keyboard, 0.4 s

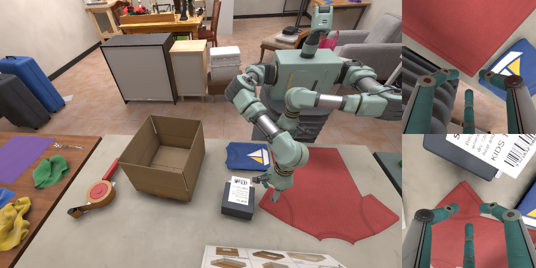R 238 675 335, 0 100 0, 33 0 94, 43, tips 0 -29 147, 25 15 147, -25 15 147. L 355 666 603, 0 100 0, -50 0 -87, 43, tips 0 29 146, 25 -15 147, -26 -15 147. Base. Camera 1561, -5 71 70, 100 7 0

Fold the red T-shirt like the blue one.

R> a1 f39 s3 L> a10 f43 w1
